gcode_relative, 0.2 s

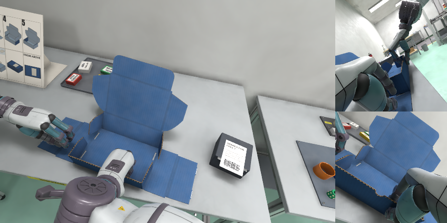R 608 -41 45, 11 2 -99, 98 18 11, 0, tips 21 46 153, 30 63 155, 5 64 154. L 600 190 53, 15 -45 -88, -36 81 -47, 8, tips 21 -44 153, 30 -72 155, 6 -72 154. Base. Camera 454 -207 599, 63 23 -74, 46 -88 13

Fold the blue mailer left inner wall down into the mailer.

T2 G91 G1 X-3.2 Y13.7 Z4.8 A-0.9 B-1.4 C-0.4 S15.1
T2 M100 (thumb) 0.0 1.3 0.0
T2 M100 (index) 0.4 -1.6 0.0
T2 M100 (middle) 0.0 -1.3 0.0
